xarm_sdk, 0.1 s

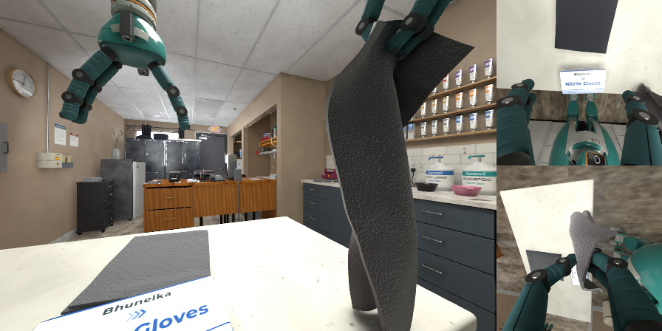R 330 -273 1261, 20 0 -98, -98 -1 -20, 0, tips 0 -10 146, 12 5 147, -12 9 148. L 504 53 1185, 0 0 -100, 0 -100 0, 126, tips 0 75 145, 12 -74 147, -12 -74 147. Head -20 0. Camera 193 -30 1106, 94 -33 0, -33 -94 0
right.set_servo_cartesian([329.5, -272.9, 1261.0, -168.5, -0.2, -89.4])
right.set_gripper_position(3)
right.move_thumb(0.0, -10.2, 146.3)
right.move_index(11.5, 5.3, 147.4)
right.move_middle(-11.5, 9.4, 147.6)
left.set_servo_cartesian([504.2, 53.4, 1184.6, -179.8, -0.2, -0.1])
left.set_gripper_position(850)
left.move_thumb(0.0, 75.1, 145.4)
left.move_index(11.5, -74.0, 146.6)
left.move_middle(-11.5, -74.0, 146.6)
head.move(-19.5, -0.2)

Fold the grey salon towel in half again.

right.set_servo_cartesian([305.8, -275.1, 1282.6, -167.8, -0.4, -89.7])
right.set_gripper_position(0)
right.move_thumb(0.0, 5.9, 138.8)
right.move_index(11.5, -7.0, 141.6)
right.move_middle(-11.5, -3.1, 141.6)
left.set_servo_cartesian([504.0, 53.3, 1183.9, -179.8, -0.2, -0.1])
